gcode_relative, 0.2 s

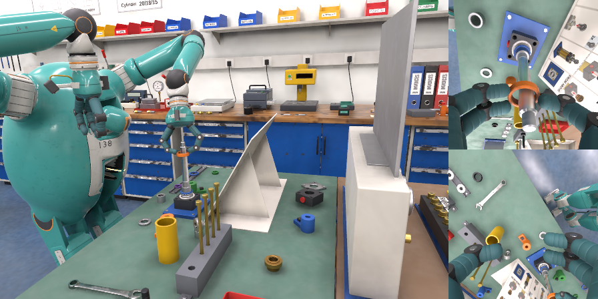R 322 -279 306, -1 0 -100, -84 54 0, 47, tips 0 -33 130, 12 31 131, -12 31 131. L 397 2 187, 15 -30 -94, 96 26 7, 31, tips 0 26 130, 12 -23 130, -12 -22 131. Base. Camera 843 -850 457, -33 91 -26, 94 33 -4

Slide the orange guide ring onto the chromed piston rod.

T2 G91 G1 X0.9 Y1.0 Z-27.6 A-2.2 B-0.6 C0.0 S16.3
